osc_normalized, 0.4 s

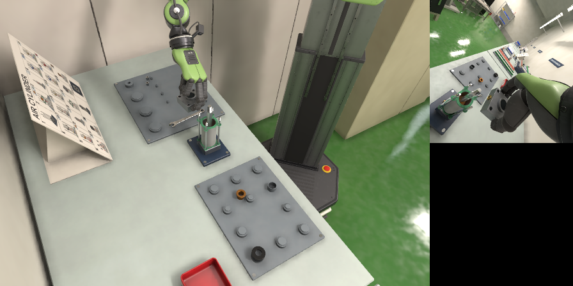R 458 -397 224, 29 -13 -95, 64 76 9, 52, tips 15 13 124, 23 81 126, 7 81 126, -10 43 56. Base. Camera 1123 -170 881, -62 -14 -77, -26 97 3

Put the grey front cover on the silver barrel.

[-0.092, 0.240, -0.015, -0.100, 0.057, -0.115, 0.22, 0.000, 0.000, 0.000, 0.000, 0.000, 0.000, 0.000, 0.000, 0.000, 0.000, 0.000, 0.000, 0.000, 0.000, 0.000]
